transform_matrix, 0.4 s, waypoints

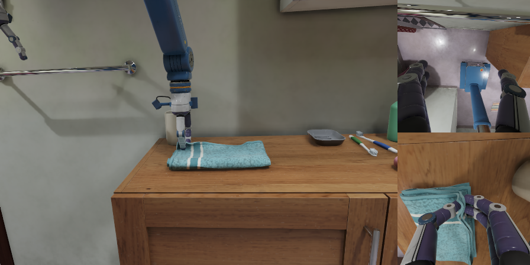R 620 -320 35, -5 0 -100, 100 3 -5, 2, tips 0 -12 145, 12 7 145, -12 7 145. L 659 225 307, 0 0 -100, 0 -100 0, 126, tips 0 75 145, 12 -74 147, -12 -74 147. Camera -153 -452 267, 96 11 -25, 10 -99 -5
right matrix: -0.030 0.998 -0.050 0.620 1.000 0.030 0.001 -0.320 0.002 -0.050 -0.999 0.035; gripper: 0.002; thumb: 0.000 -0.012 0.145; index: 0.012 0.007 0.145; middle: -0.012 0.007 0.145
left matrix: 1.000 -0.002 -0.001 0.659 -0.002 -1.000 -0.001 0.225 -0.001 0.001 -1.000 0.307; gripper: 0.126; thumb: 0.000 0.075 0.145; index: 0.012 -0.074 0.147; middle: -0.012 -0.074 0.147

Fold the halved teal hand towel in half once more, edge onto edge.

right matrix: -0.030 0.998 -0.051 0.620 1.000 0.030 0.001 -0.320 0.002 -0.051 -0.999 0.037; gripper: 0.000; thumb: 0.000 0.018 0.127; index: 0.012 -0.013 0.134; middle: -0.012 -0.013 0.134
left matrix: 1.000 -0.002 -0.002 0.659 -0.002 -1.000 -0.001 0.225 -0.002 0.001 -1.000 0.307
